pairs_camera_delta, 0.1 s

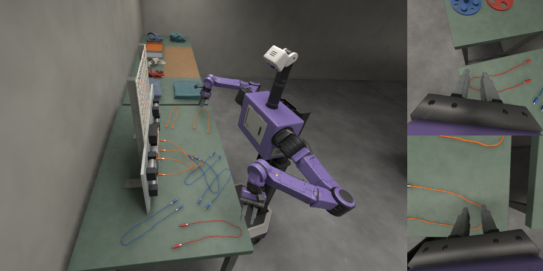R -22 -252 1684, -34 77 54, -28 -63 72, 28. L 177 341 853, -21 97 14, -96 -23 15, 28. Base. Camera 954, 8 -77 -64

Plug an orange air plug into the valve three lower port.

R: position x=-16 y=+11 z=-18 rotation rx=+0.6 ry=-5.4 rz=-4.5 | L: position x=+0 y=+0 z=+0 | base forward=+0 left=+0 turn_left=+0.0
